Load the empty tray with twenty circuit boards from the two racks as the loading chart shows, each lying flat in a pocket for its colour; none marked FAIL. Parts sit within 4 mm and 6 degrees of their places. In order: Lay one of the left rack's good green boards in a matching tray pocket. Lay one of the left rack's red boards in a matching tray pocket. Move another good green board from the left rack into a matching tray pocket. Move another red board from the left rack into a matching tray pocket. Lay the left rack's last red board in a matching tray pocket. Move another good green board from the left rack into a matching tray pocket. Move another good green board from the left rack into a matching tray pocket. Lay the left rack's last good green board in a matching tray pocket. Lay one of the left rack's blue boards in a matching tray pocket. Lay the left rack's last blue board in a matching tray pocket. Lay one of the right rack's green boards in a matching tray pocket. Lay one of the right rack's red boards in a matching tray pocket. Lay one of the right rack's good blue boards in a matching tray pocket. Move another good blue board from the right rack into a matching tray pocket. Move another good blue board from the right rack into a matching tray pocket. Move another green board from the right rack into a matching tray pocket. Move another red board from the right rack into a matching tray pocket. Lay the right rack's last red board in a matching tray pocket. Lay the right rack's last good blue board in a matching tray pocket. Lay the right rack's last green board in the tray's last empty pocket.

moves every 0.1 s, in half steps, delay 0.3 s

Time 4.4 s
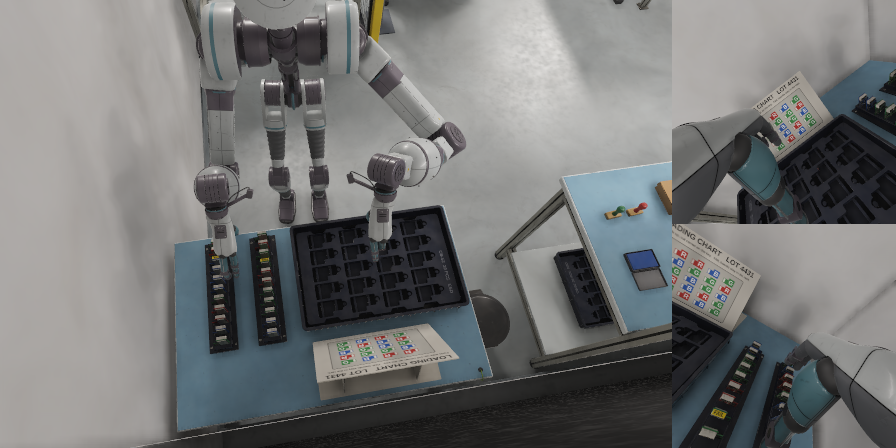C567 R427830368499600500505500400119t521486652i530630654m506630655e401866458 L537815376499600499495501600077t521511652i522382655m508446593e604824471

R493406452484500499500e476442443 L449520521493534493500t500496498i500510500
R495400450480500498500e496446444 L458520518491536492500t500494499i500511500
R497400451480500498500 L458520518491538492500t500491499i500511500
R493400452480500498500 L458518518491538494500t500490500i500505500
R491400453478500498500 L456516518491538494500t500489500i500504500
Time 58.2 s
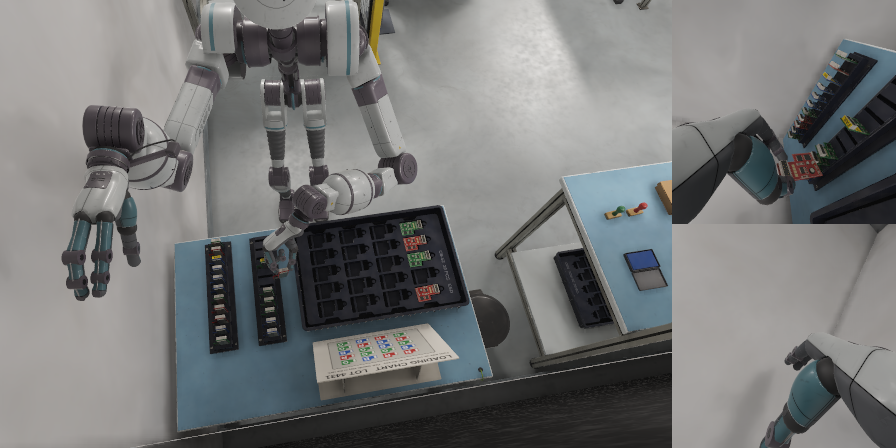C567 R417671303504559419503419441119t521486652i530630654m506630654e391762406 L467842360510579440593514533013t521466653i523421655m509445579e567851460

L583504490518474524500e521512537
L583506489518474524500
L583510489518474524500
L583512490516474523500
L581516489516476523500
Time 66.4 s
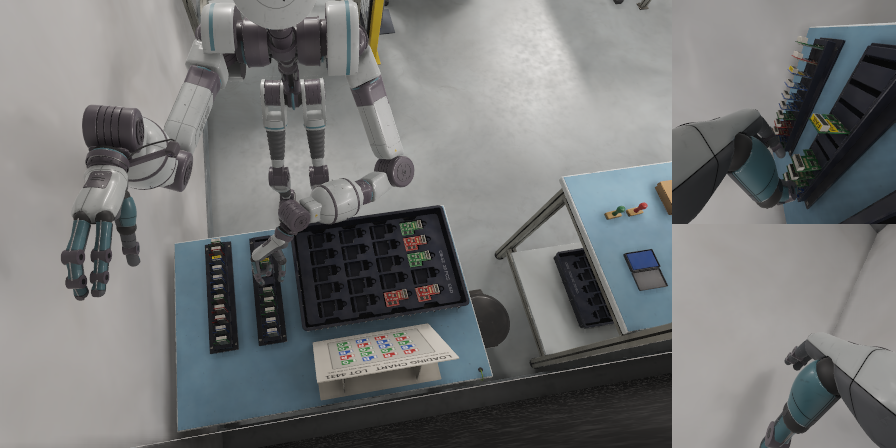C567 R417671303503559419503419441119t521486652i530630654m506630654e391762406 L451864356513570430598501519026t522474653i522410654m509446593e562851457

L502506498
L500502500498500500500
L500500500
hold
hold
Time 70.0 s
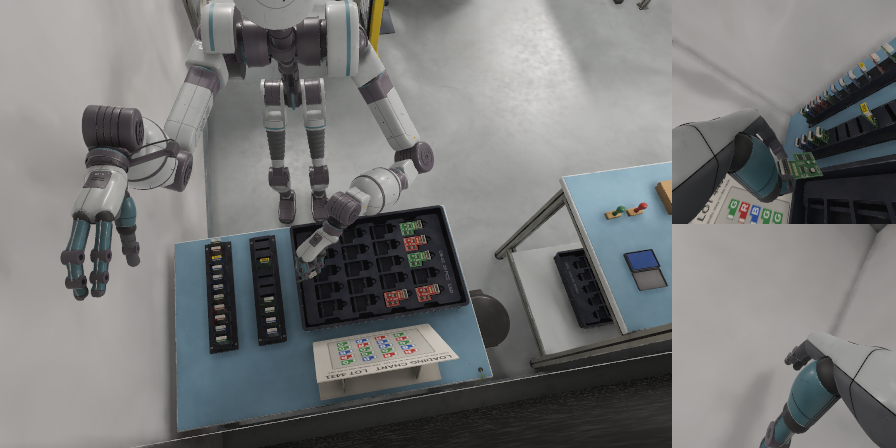C567 R417671303504559419503419441119t521486652i530630654m506630654e391762406 L491843357500590457576528559013t521464653i524418655m509444579e581847468

L580516507518476524500
L580520507518474524500
L578522507518474524500
L578522507516476523500
L580524507516476523500e513510547
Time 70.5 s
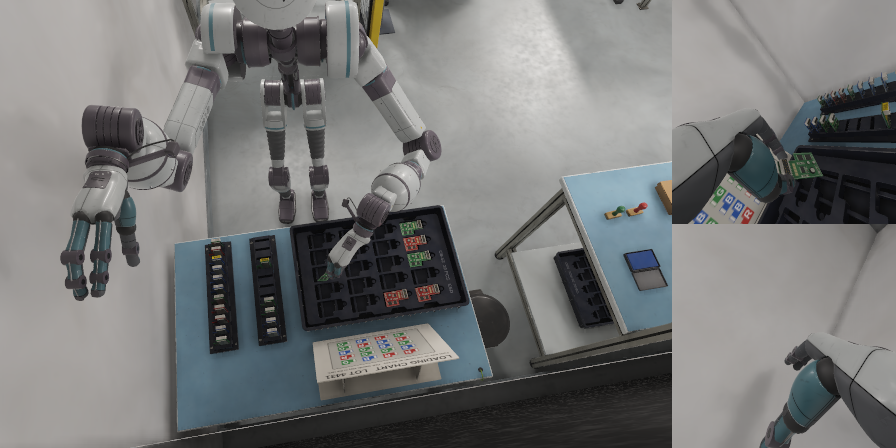C567 R417671303504559419503419441119t521486652i530630654m506630654e391762406 L512847359487595471553531579013t521464653i524418655m509444579e590849481

L578526507517474526500e510510545
L578528507517474526500e511506541
L578528505518476524500e511504539
L578530507518476524500
L576532508518476524500
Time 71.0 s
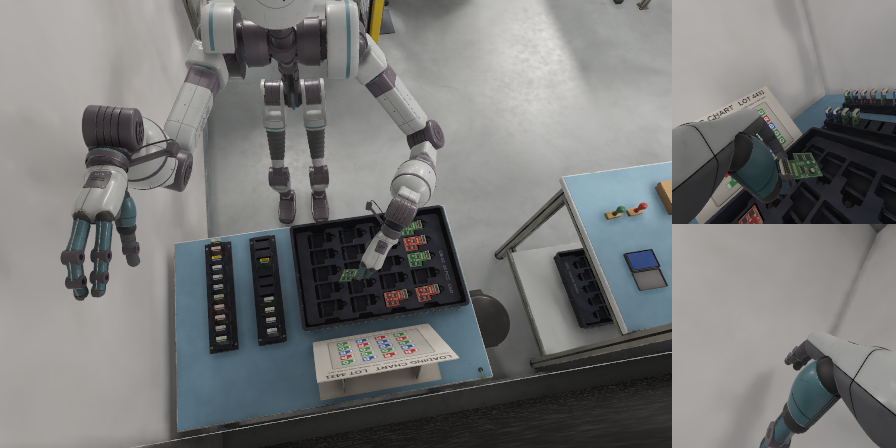C567 R417671303504559419503419441119t521486652i530630654m506630654e391762406 L532853362470593481526527593013t521464653i524418655m509444579e594851494

L576534508518474524500t504482495
L576532506518474524500
L578534509518476524500
L578536509516478521500
L572536508513482515500
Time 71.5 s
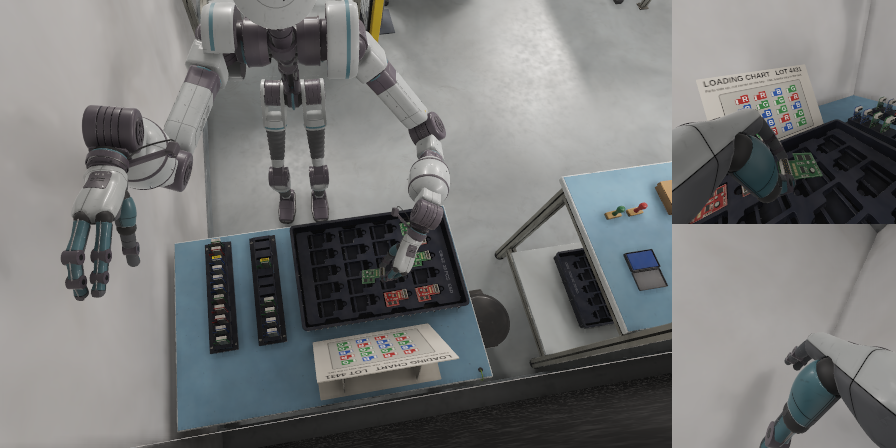C567 R417671303504559419503419441119t521486652i530630654m506630654e391762406 L553861364452587487499514599013t522464653i523418655m509444579e597852504

L560528505508490510500
L540518506
L520510504500498500500
hold
L500500500
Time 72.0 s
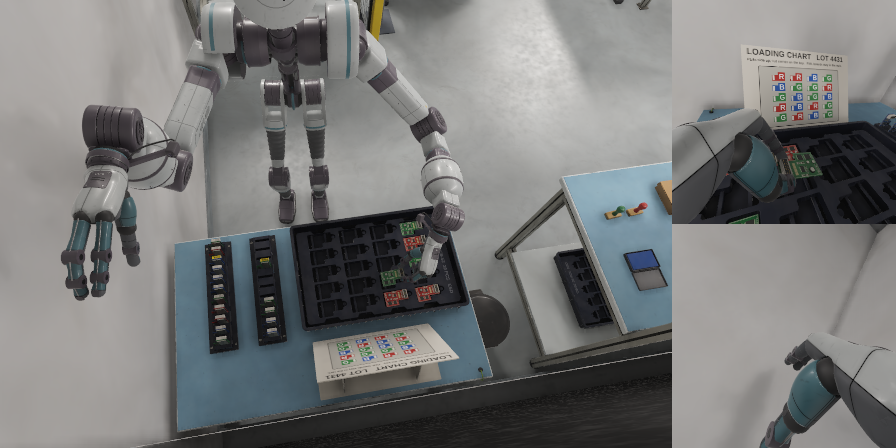C567 R417671303503559419503419441119t521486652i530630654m506630654e391762406 L570869366440579489483501599013t522464653i523418655m509444579e599852509

hold
hold
hold
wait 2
L498512500500500498500
L498526502501502496500
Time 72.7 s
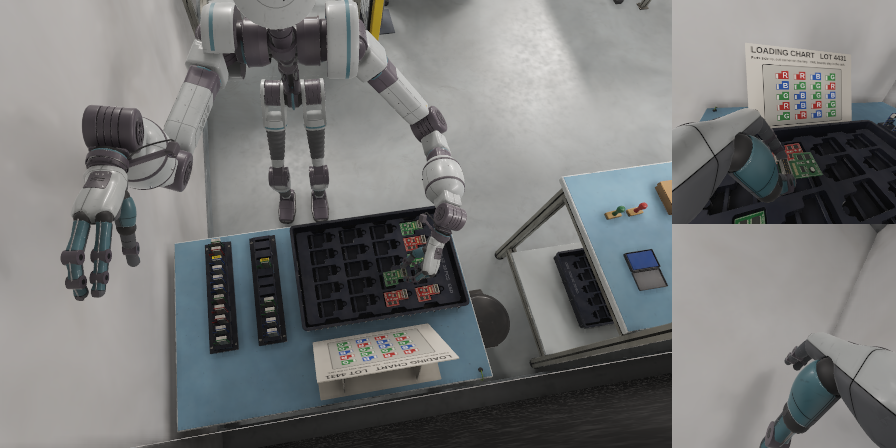C567 R417671303503559419503419441119t521486652i530630654m506630654e391762406 L572870366441580489483501598013t522464653i523419655m509444579e599852510

L494540501501502496500
L490542500
L490532500
L494518499
L498506500500500498500
hold
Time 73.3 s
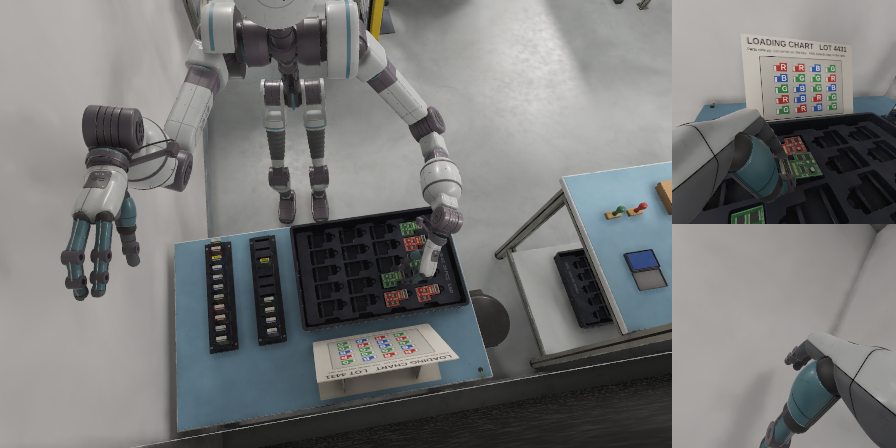C567 R417671303503559419503419441119t521486652i530630654m506630654e391762406 L571877366442581490484501599013t522464653i523418655m509444579e597853511

hold
hold
L500502500t501487496i502514496
Lt500495499i500505499
L500502500t500501500i500499500
hold
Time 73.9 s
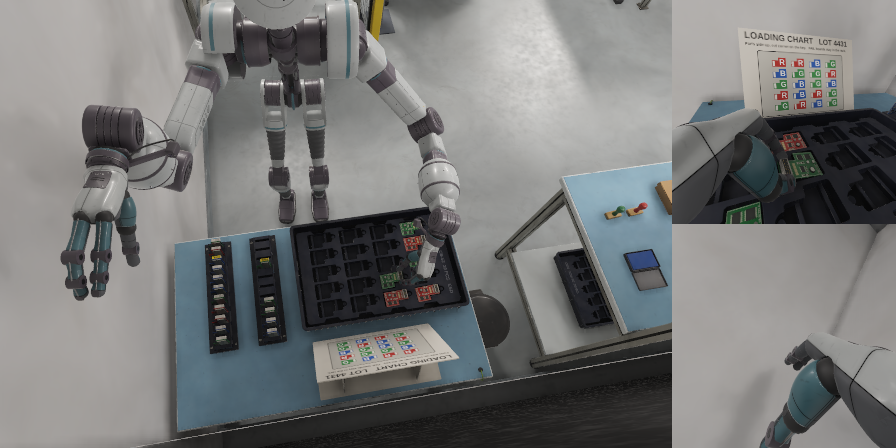C567 R417671303503559419503419441119t521486652i530630654m506630654e391762406 L570880366443582490484501599013t522464653i523418655m509444579e596854511

L500498500i500499500
L500494500t500501500
L500482500t501503500i500498500
L498470500t500508500i499493500m500501504
L488448498496502497500t500508500m500502508
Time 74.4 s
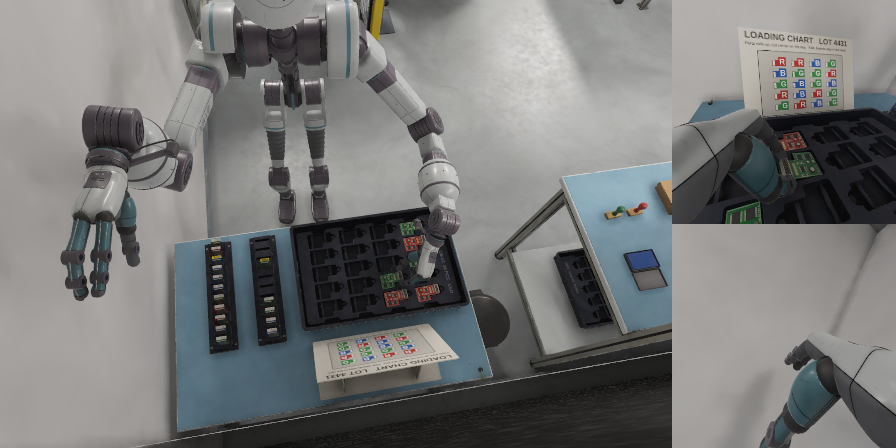C567 R417671303503559419503419441119t521486652i530630654m506630654e391762406 L570880366443582490484501599016t522466653i523416655m509444579e597854511

L470432496494504491500t499505500i499496500m500502509
L438438492487506481500m500501508e497500485
L410458489483510472500m500500506
L396478488482512468500
L397484486482512468500
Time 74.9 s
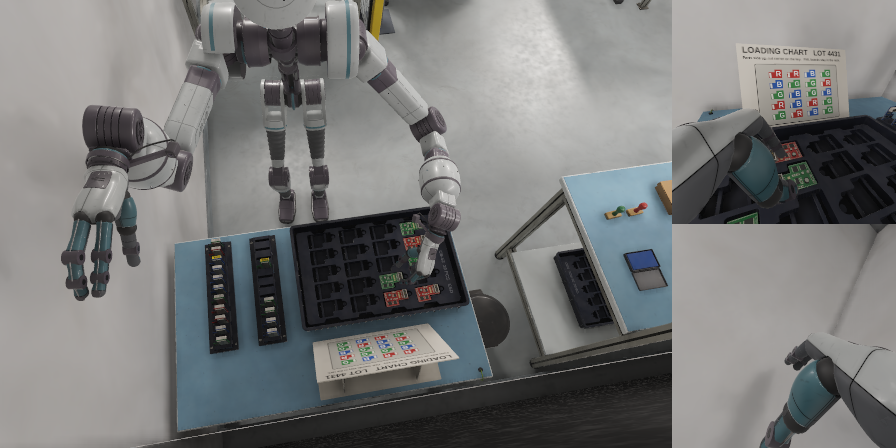C567 R417671303503559419503419441119t521486652i530630654m506630654e391762406 L567869366445583488485504599026t522474653i522410655m509446586e599852510

L398490489484514468500
L400494489486516467500
L400494489486516467500
L404496490486518469500
L407494488487520471500
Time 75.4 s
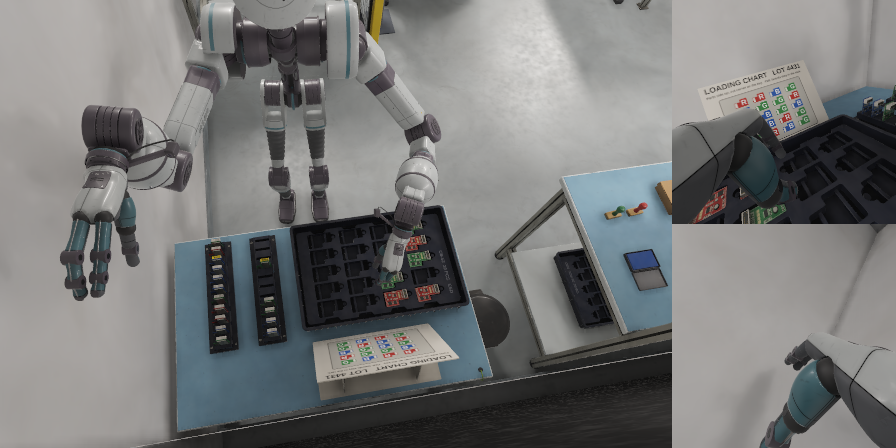C567 R417671303503559419503419441119t521486652i530630654m506630654e391762406 L542863362469593479499522598026t522474653i522410655m509446592e593855503

L410494489490522469500
L412496489490524469500
L416498490489526471500
L418498490489526473500
L422496491491526474500
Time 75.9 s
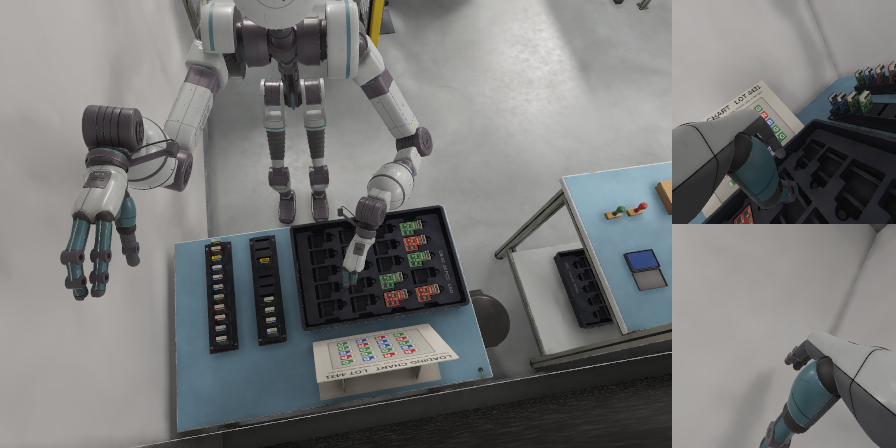C567 R417671303503559419503419441119t521486652i530630654m506630654e391762406 L518862359493595471523530593026t522474653i522410655m509446592e584858491

L424496494490528476500
L426496492490530476500
L428498492490530476500
L430498493490530478500
L434500493490530478500
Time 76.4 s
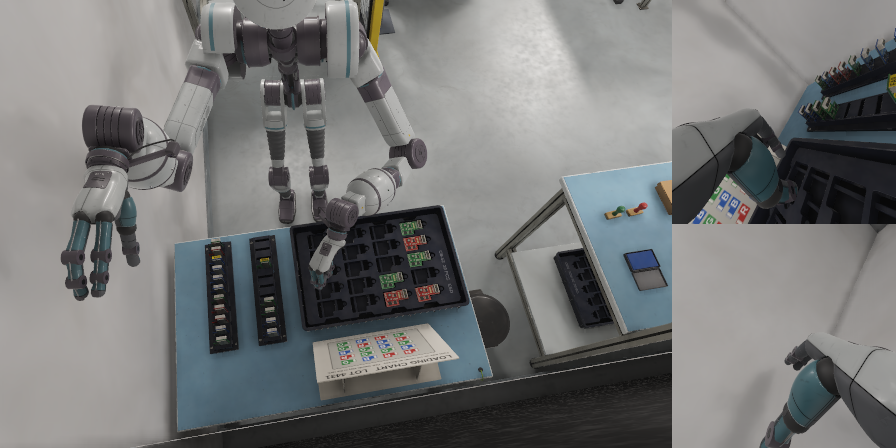C567 R417671303503559419503419441119t521486652i530630654m506630654e391762406 L497861356509592461552529581026t522474653i522410655m509446592e577856478

L436498494492530480500
L436498494492532480500
L436498494490532480500
L438500492490532480500
L440502493489532482500
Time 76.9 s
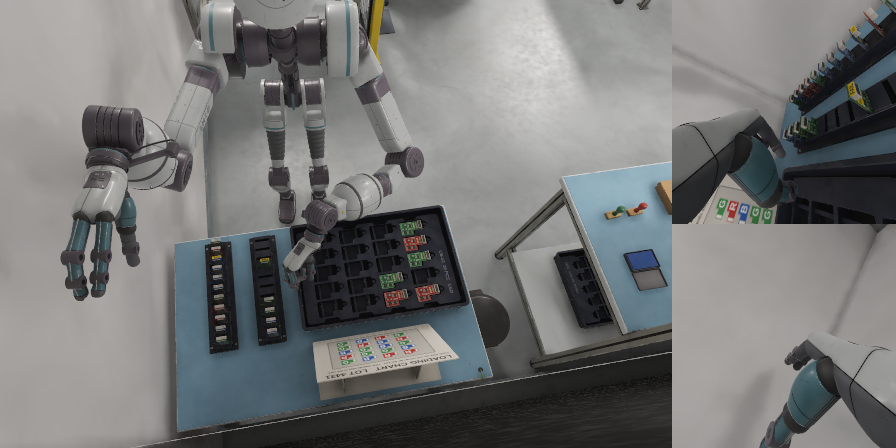C567 R417671303503559419503419441119t521486652i530630654m506630654e391762406 L479860354517585449577520560026t522474653i522410655m509446592e572852467

L441504491489532482500
L441510491489532482500
L441524480489530484500
L442542475490524486500
L463550472493514493500
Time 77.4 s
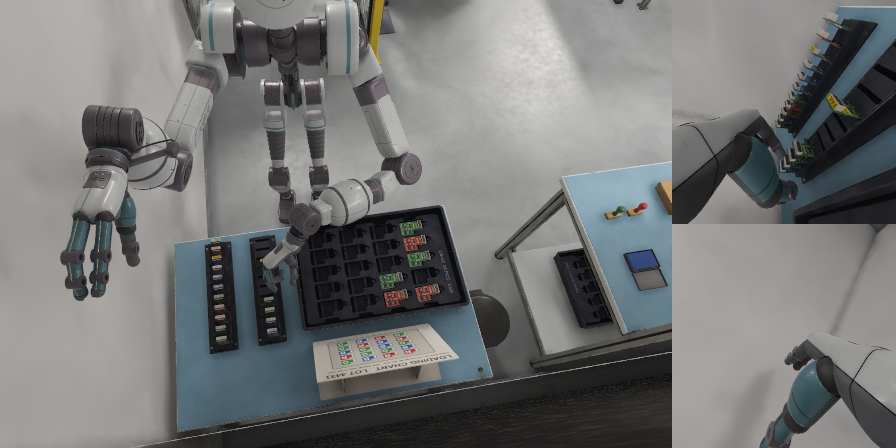C567 R417671303503559419503419441119t521486652i530630654m506630654e391762406 L462860351516575436594508533026t522474653i522410655m509446592e568846456

L486548475
L501536486
L503516494
L503504496500502500500
hold
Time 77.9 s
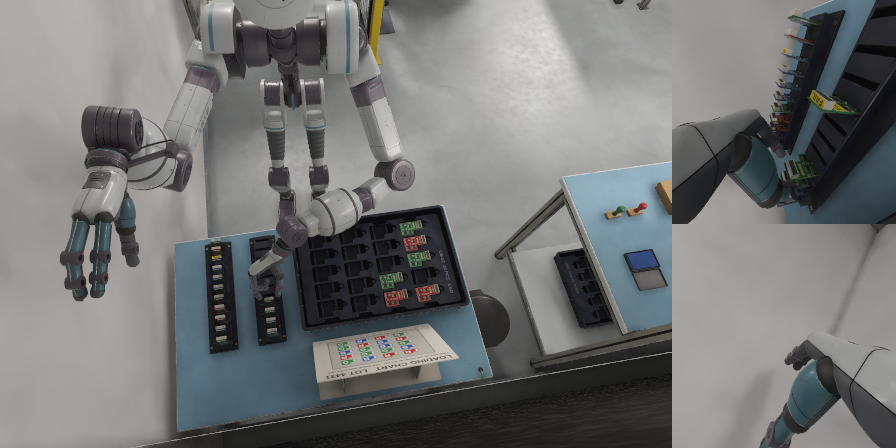C567 R416671303503559419502419441119t521486652i530630654m506630654e391762406 L450870344512569429599500517026t522474653i522410655m509446592e561845450

hold
hold
hold
hold
L500502500t500498500i500502500
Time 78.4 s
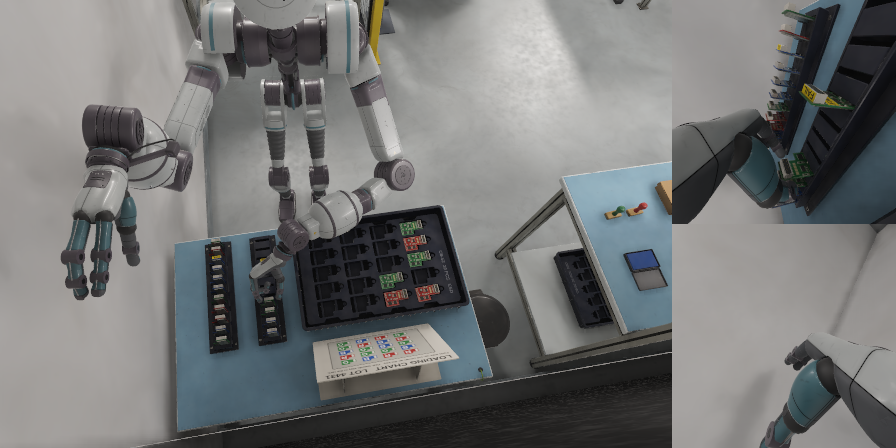C567 R417671303503559419503419441119t521486652i530630654m506630654e391762406 L451872343512569428599500516026t522474653i522410655m509446592e561845450

L500504500t500495500i501506500
L500504500
Lt500496500i501506500
L500502500t499496500i500505500
Lt499496500i500505500
Lt500496500i501505500
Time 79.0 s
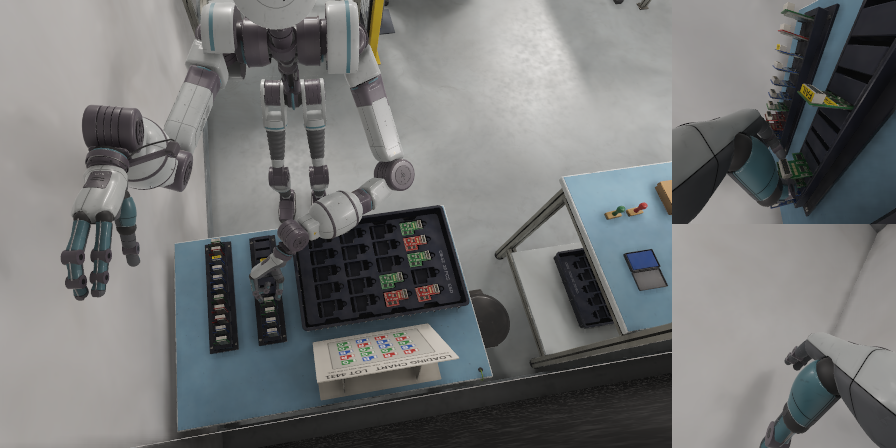C567 R417671303503559419503419441119t521486652i530630654m506630654e391762406 L451873343511569429599500516020t522470653i523414655m509446592e561845450

Lt501498499i501504499
Lt501491498i501510497m500500498
L500500498t501484496i502516495m500501496
L500492498t501481495i502518495
L500480500i503518495m500500496
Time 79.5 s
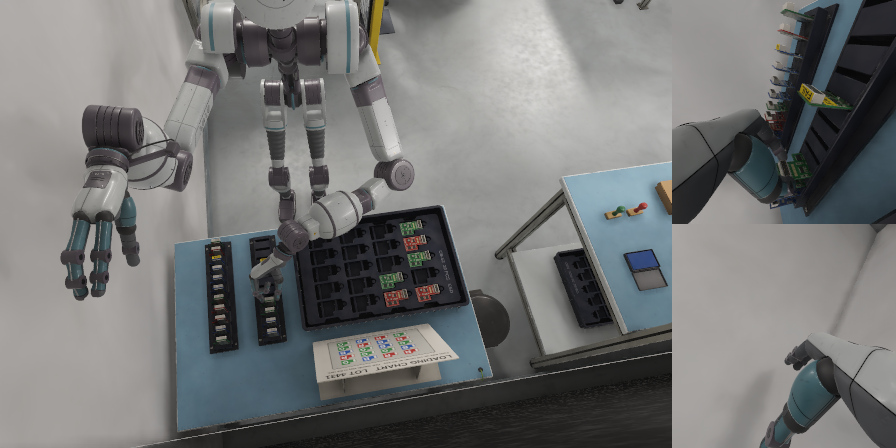C567 R417671303503559419503419441119t521486652i530630654m506630654e391762406 L451873343511569429599500516015t521467653i523419655m509446592e561845450

L500460500m500500496
L500442500m500500496
L500422500m500500496
L504408503502498502500
L522406504507492507500t503482495m500500496
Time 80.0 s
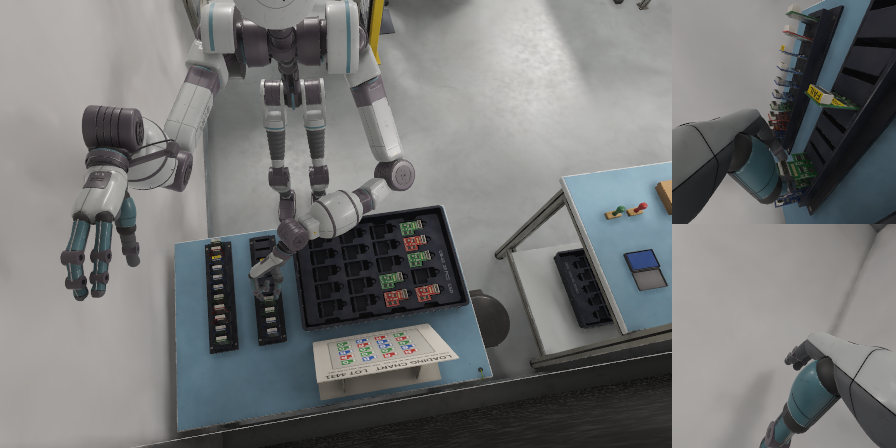C567 R417671303503559419503419441119t521486652i530630654m506630654e391762406 L451869343511569428599500516012t521466653i523420655m509446586e561844449

L540418506510486512500
L553444508513482519500
L559470509516478523500m500498498e536502523
L562490508518476524500
L562496508518474524500
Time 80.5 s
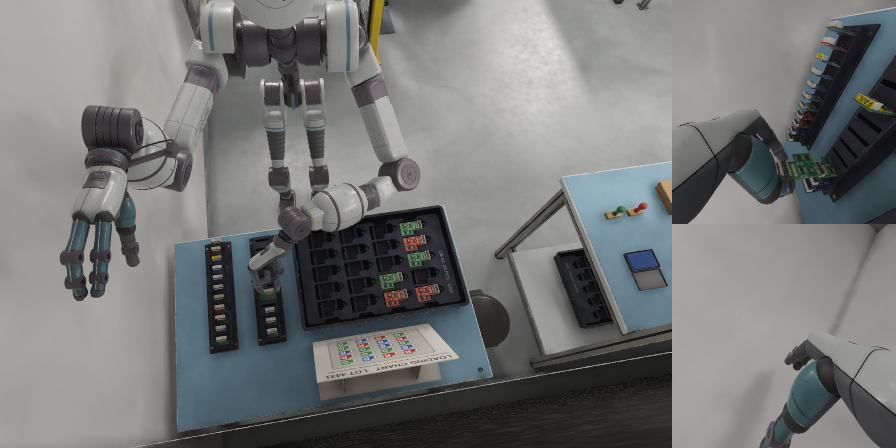C567 R417671303504559419503419441119t521486652i530630654m506630654e391762406 L455846344511572432598504521012t521465653i523420655m509446581e565837445

L562500508518474524500
L562502508518476524500
L559502509517476526500
L561504510516474523500
L561508510516476523500
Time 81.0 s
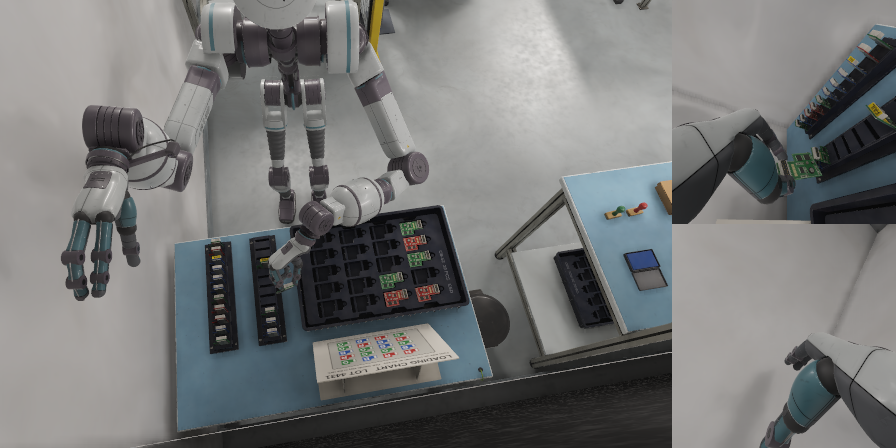C567 R417671303503559419503419441119t521486652i530630654m506630654e391762406 L471843347507584446588520543013t521465653i523420655m509444579e574839453

L562510508518476524500
L562512508518476524500
L562514508518474524500
L561516510518474524500
L559518509516476523500
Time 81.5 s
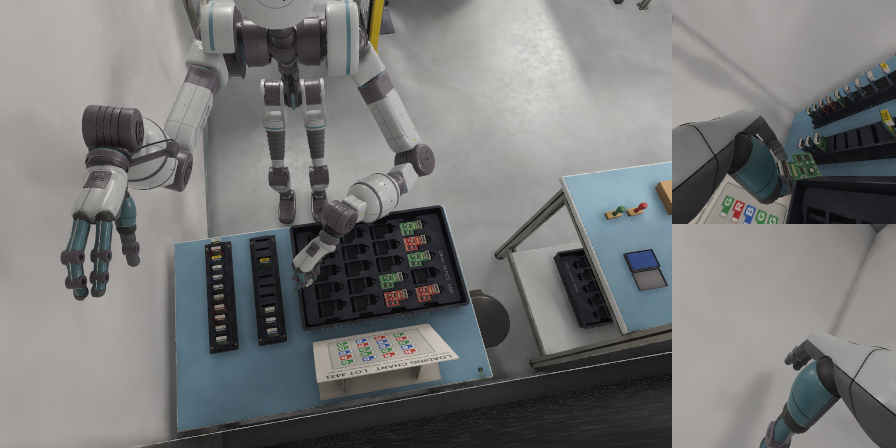C567 R417671303504559419503419441119t521486652i530630654m506630654e391762406 L487845351497592461570530565013t521465653i523420655m509444579e581844464

L559520509516476523500
L559522509518476524500
L557524509518476524500
L557526509518476524500
L559528509518476524500
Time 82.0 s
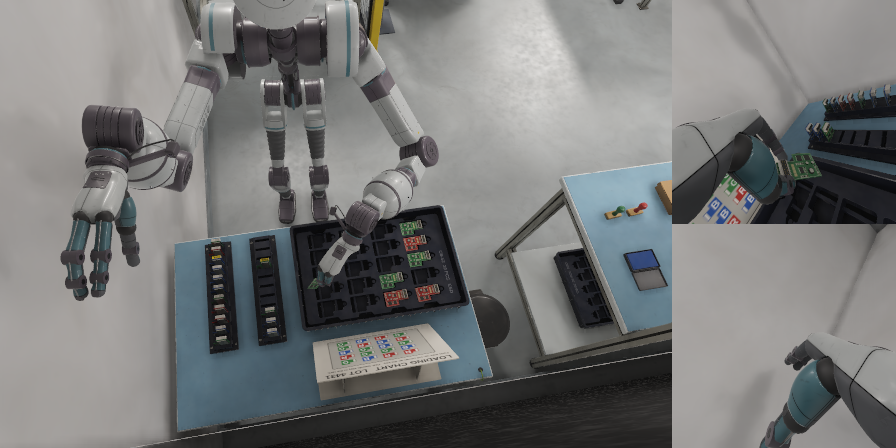C567 R417671303504559419503419441119t521486652i530630654m506630654e391762406 L503849354483595474546531583013t521465653i523420655m509444579e587848475

L559528509516474523500
L557528509516474523500
L555530509518476524500
L555530509518476524500
L555534511518476524500
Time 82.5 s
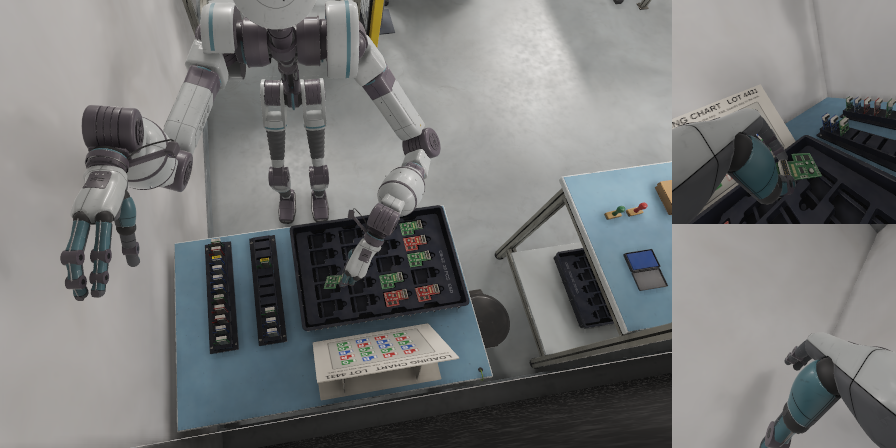C567 R417671303504559419503419441119t521486652i530630654m506630654e391762406 L518856356465592484519524595013t521465653i523420655m509444579e590851487

L555534511516476523500
L555534511516476521500
L553534510513482517500
L549530509508488512500
L533522506
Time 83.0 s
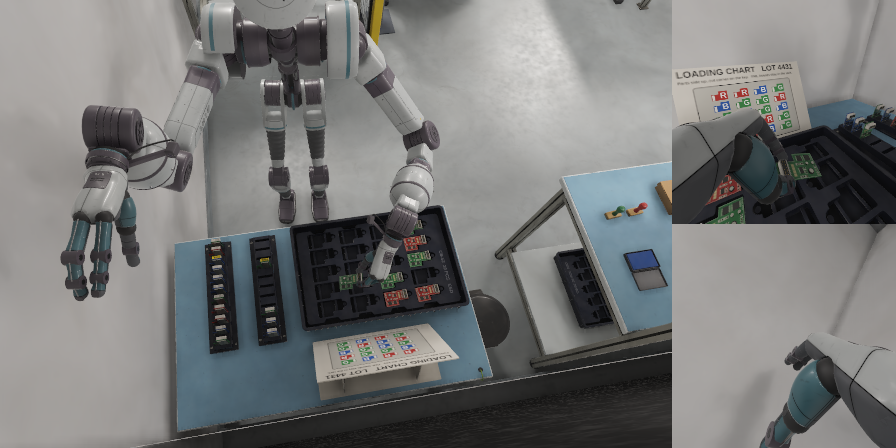C567 R417671303504559419503419441119t521486652i530630654m506630654e391762406 L532864359448585488493510599013t521465653i523420655m509444579e591855497

L518512503502498500500
hold
hold
hold
L500500500
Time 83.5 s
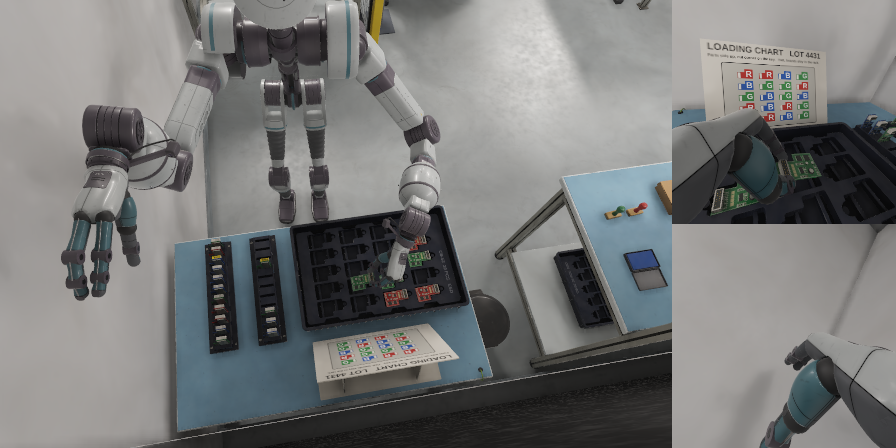C567 R417671303503559419503419441119t521486652i530630654m506630654e391762406 L542870361441580489483501598013t521465653i523420655m509444579e593856503

hold
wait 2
L496512501
L494526501502500500500
L490538500
L488540498502500500500
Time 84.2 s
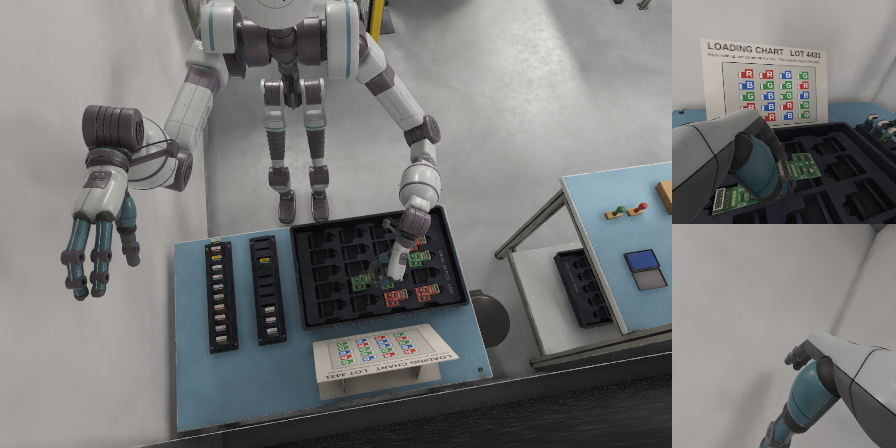C567 R417671303503559419503419441119t521486652i530630654m506630654e391762406 L542870361441580489483501598013t521465653i523420655m509444579e593855503

L490532498
L494518499t504483495
L498508500
hold
hold
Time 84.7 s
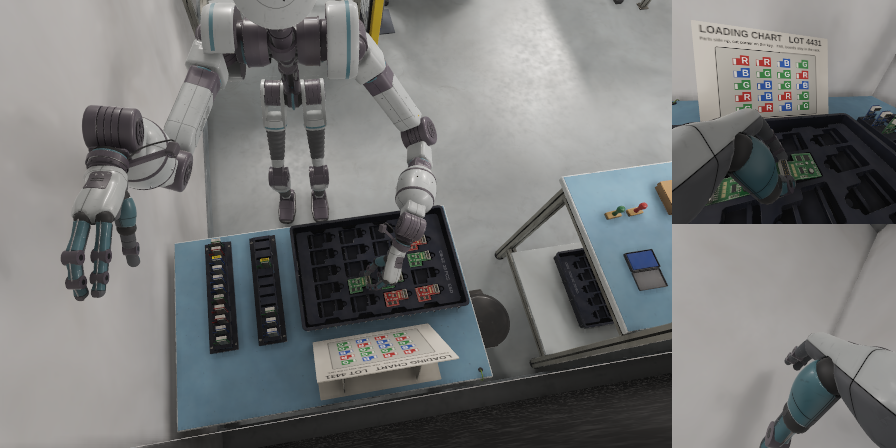C567 R417671303503559419503419441119t521486652i530630654m506630654e391762406 L540879361441580490483500599013t521465653i523420655m509444579e590858503

hold
Lt501491498i501510497
L500502500t499500500i500501500
Lt500501500i500499500
hold
L500496500t501500500i500499500
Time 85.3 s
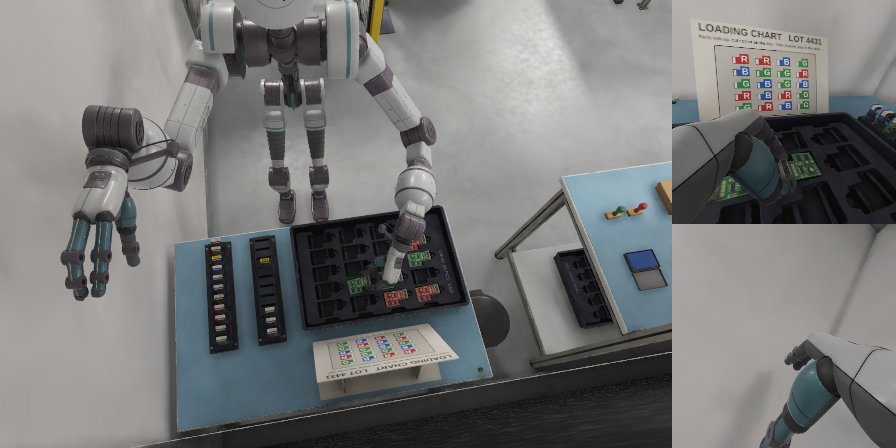C567 R417671303503559419503419441119t521486652i530630654m506630654e391762406 L540880361441580490483500599014t523466653i523420655m509444579e590858503

L500492500t500501500i500499500
L500484500t500505500i499495500m500500501
L498472500t500508500i499491499m500501506
L491450496497504493500t499506500i499494499m500502509
L479434494492508488500t499502500m500502509
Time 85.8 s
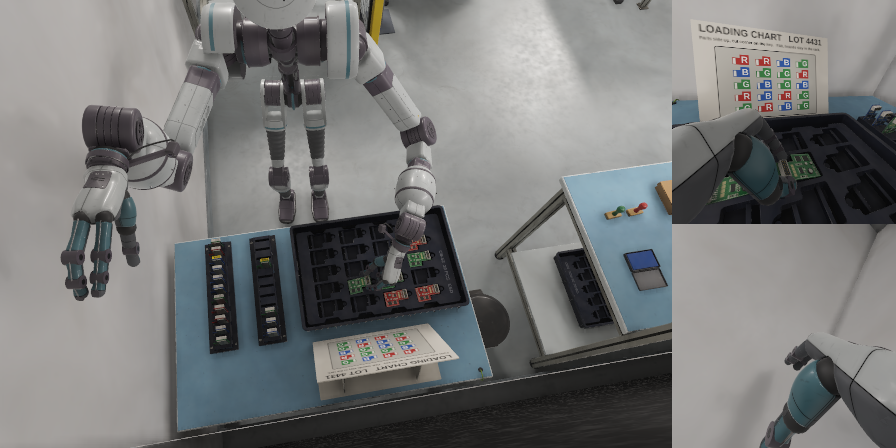C567 R417671303503559419503419441119t521486652i530630654m506630654e391762406 L540879361441580490483500598017t523468653i523417655m509444579e590858503

L459442492487512481500m499500507
L443462489484516475500m499499505
L434474485481520472500
L432482485481520472500
L431488487483520472500m500500501
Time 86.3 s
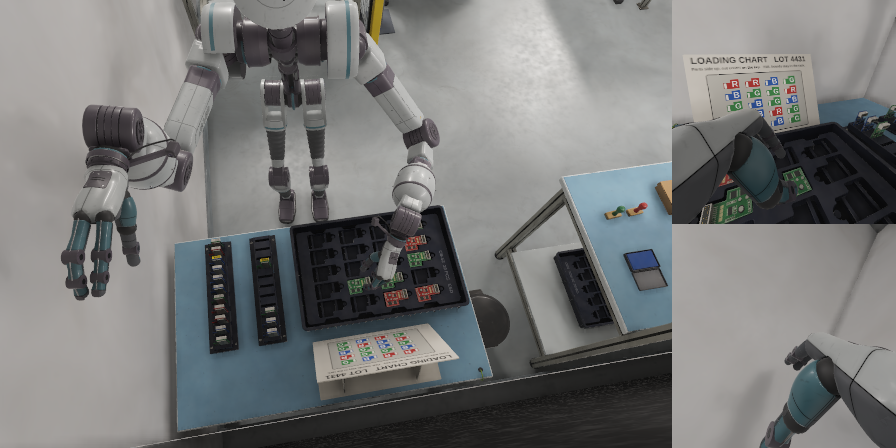C567 R417671303503559419503419441119t521486652i530630654m506630654e391762406 L534866360449585488490508599026t522474653i522410654m509446590e592855499

L433492487483520472500
L433492487483520472500
L433494487485520473500
L433494487485522473500
L435498488485524473500
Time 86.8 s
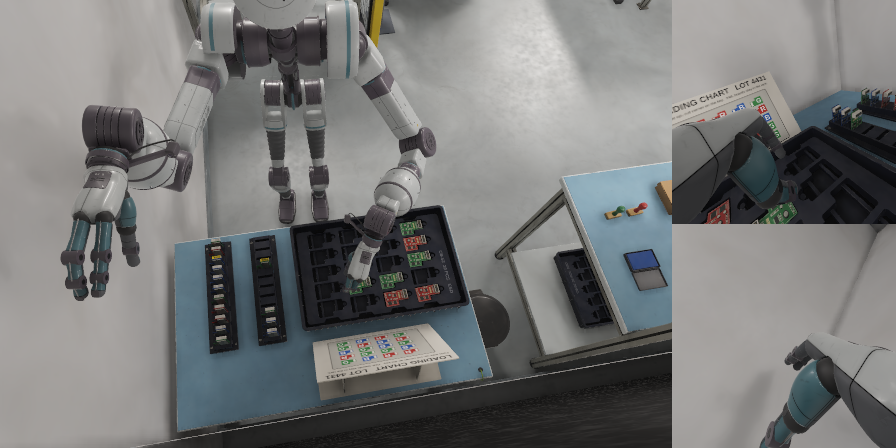C567 R417671303503559419503419441119t521486652i530630654m506630654e391762406 L517863356471594480512524596026t522474653i522410654m508446592e587855489

L437498488486524475500
L437496488486524475500
L439496488484524475500
L439496488486524475500
L441496489486524475500
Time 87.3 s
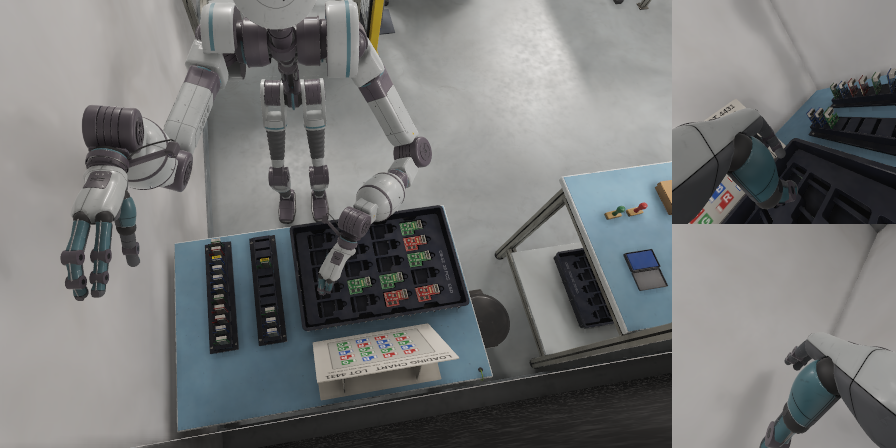C567 R417671303503559419503419441119t521486652i530630654m506630654e391762406 L500862352490595472539530587026t522474653i522410654m508446592e581854478

L443496489486526475500
L445498491486526477500
L445498491488526477500
L445498489488526477500
L445496489486528477500
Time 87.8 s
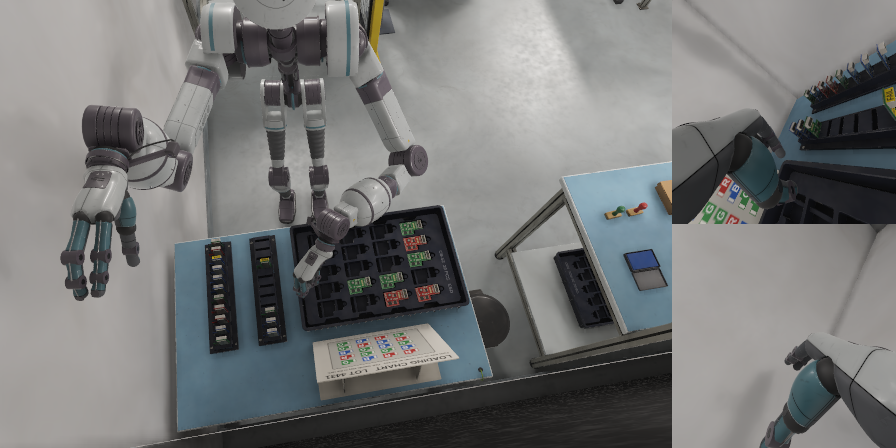C567 R417671303503559419503419441119t521486652i530630654m506630654e391762406 L485861348505591460564528571026t522474653i522410654m508446592e576850467

L447498490486528477500
L449500490486528477500
L449502490488528479500
L449504488488528479500
L452508487486528479500
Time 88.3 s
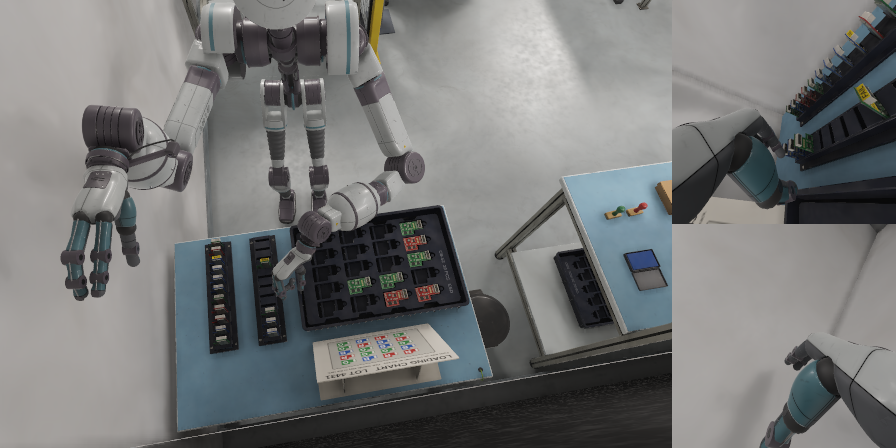C567 R417671303503559419503419441119t521486652i530630654m506630654e391762406 L469860345513582445586518547026t522474653i522410654m508446592e570844455

L452512485486528479500
L453526479487526481500
L456536473489524486500
L472548474494516491500
L492546476
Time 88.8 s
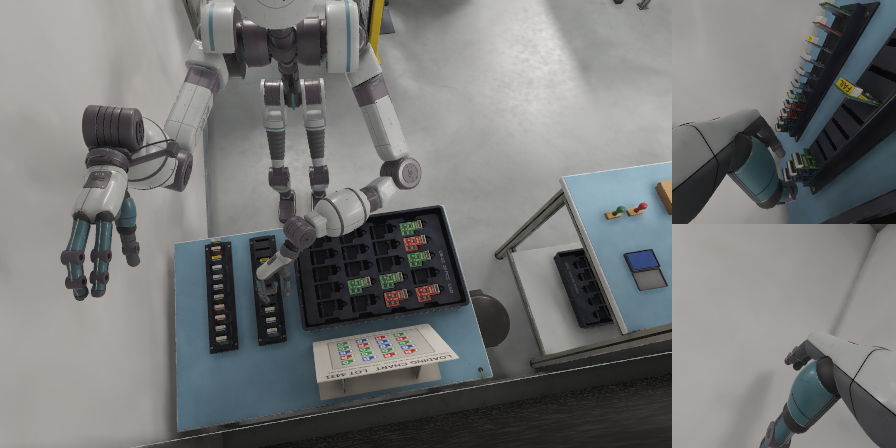C567 R417671303503559419503419441119t521486652i530630654m506630654e391762406 L457862341514573433597505525026t522474653i522410654m508446592e566840448

L501532486
L501516494
L500506498
hold
hold
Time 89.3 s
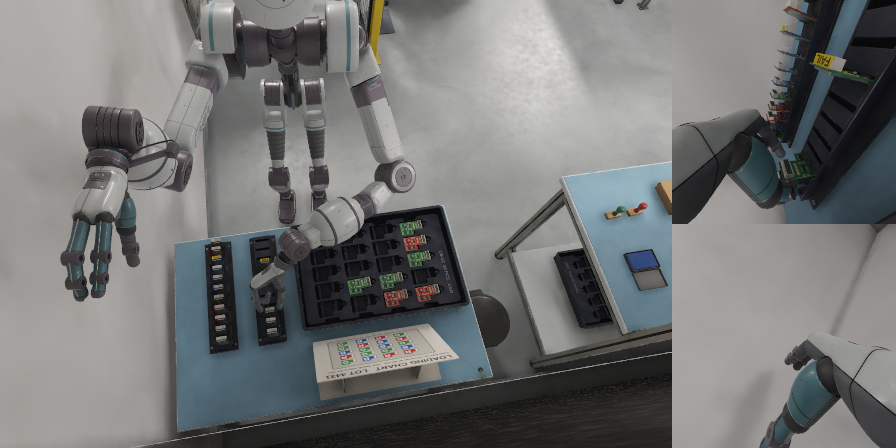C567 R417671303503559419503419441119t521486652i530630654m506630654e391762406 L452872335512569429599500516026t522474653i522410654m508446592e561839444

hold
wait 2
L502502500t500499500
Lt500496500i500503500
L500504500t500496500
Lt500496500
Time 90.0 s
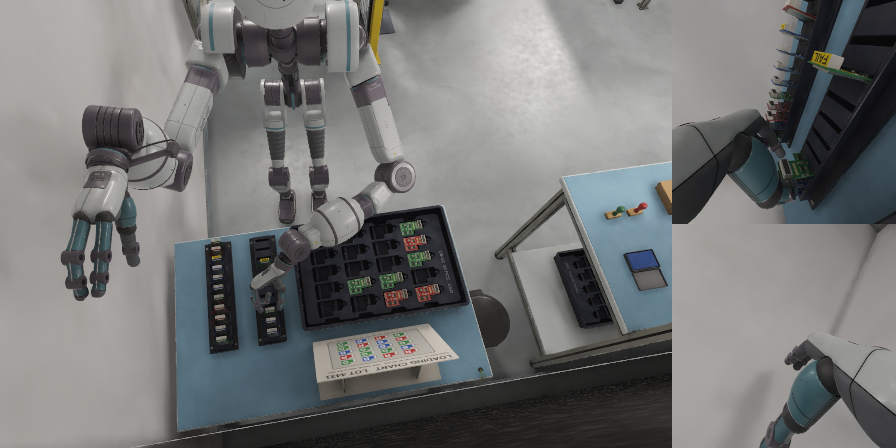C567 R417671303503559419503419441119t521486652i530630654m506630654e391762406 L452872334511569429599500516026t522474653i522410654m508446592e561839444

Lt499497500i500503500
L500500498t499497500
Lt500497500i500503500
Lt500497500i500503500
Lt500497500
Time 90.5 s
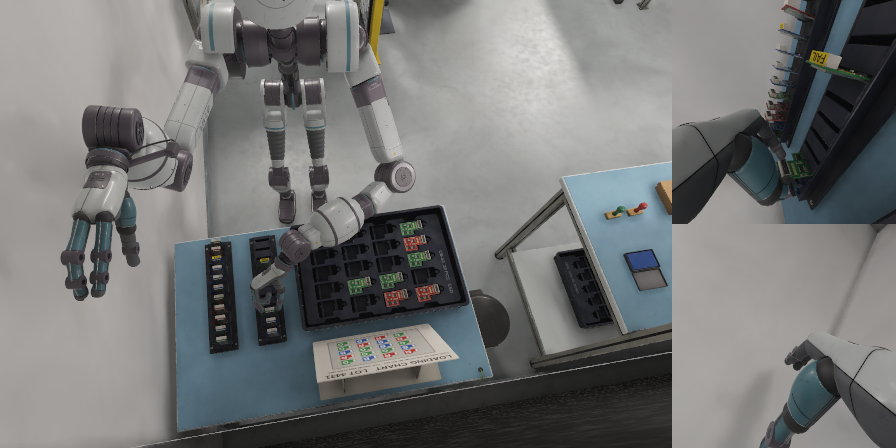C567 R417671303503559419503419441119t521486652i530630654m506630654e391762406 L452873334511569429599500516018t521468653i522413654m508446592e561839445

L500498500t500497500i500503500
L500490500t500497500i500503500
L500480500i500502500
L500462500t501491498i501508498m500500497
L500444500t501485496i502515496m500500496
L500420500t502483495i503517495m500500496e511462476
